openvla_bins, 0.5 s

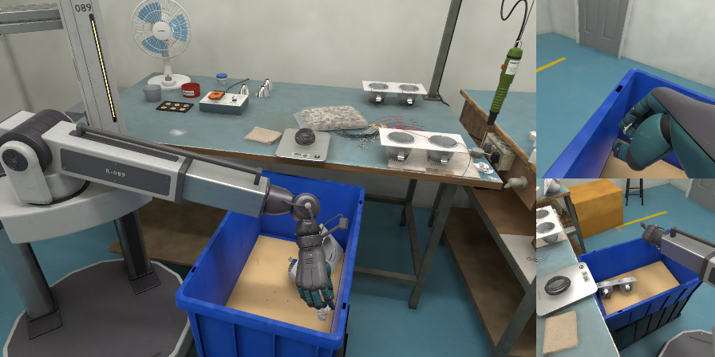R 149 294 914, 37 83 41, -25 51 -82, 14, tips 15 32 122, 21 63 123, 4 59 121, -12 64 120, -28 66 108. Camera 1387, 1 -84 -54

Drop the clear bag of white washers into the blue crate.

116 134 114 130 92 117 42 128 128 128 128 126 127 128 132 129 128 128 128 128 128 128
